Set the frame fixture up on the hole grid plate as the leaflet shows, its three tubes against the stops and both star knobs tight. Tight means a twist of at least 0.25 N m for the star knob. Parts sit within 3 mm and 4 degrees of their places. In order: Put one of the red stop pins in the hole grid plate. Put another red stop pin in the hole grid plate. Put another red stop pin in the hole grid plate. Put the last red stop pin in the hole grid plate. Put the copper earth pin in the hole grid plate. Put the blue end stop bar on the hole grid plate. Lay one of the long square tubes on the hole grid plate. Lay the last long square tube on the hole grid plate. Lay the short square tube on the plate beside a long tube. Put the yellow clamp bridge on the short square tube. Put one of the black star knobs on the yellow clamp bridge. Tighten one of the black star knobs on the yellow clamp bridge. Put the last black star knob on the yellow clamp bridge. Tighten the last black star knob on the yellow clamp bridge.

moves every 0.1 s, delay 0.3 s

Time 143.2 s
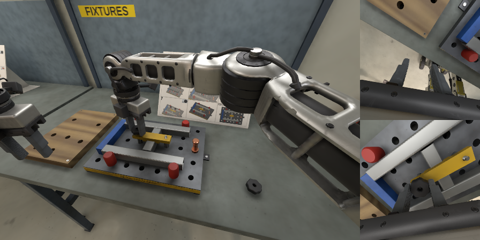C537 R465581336500600500574500432036e529523304 L413570302500600500599500513046e374531243 E494537

R500500501500556500500
R500500501500555500500
R500500501500555500500
R500500500500555500500
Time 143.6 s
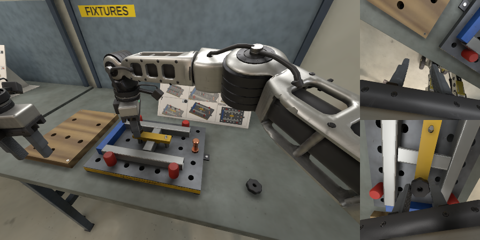C537 R465581336500600500500500400036e529521304 L413570302500600500599500513046e374531243 E494537

R501500500500555500500
R501500500500555500500
R501500500500555500500
R500500500500555500500
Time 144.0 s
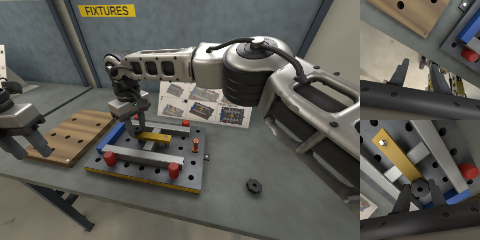C537 R465581336500600500426500433036e529519303 L413570302500600500599500513046e374531243 E494537

R500500499500555500500
R500500499500555500500
R500500499500554500500
R500500499500554500500e496492496
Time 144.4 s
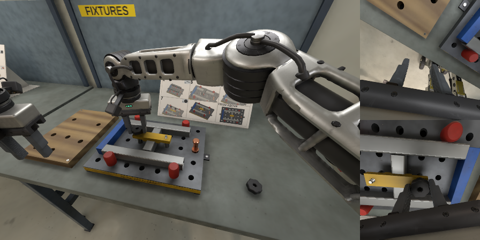C537 R465581336500600500400500509036e529517303 L413570302500600500599500513046e374531243 E494537

R500500499500555500500
R500500499499555500500
R500500499499555500500
R499500499500551500500
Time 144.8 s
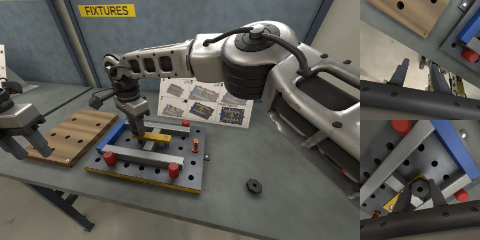C537 R465581336500600500439500579036e527514301 L413570302500600500599500513046e374531243 E494537

R499500499500532500500
hold
hold
hold
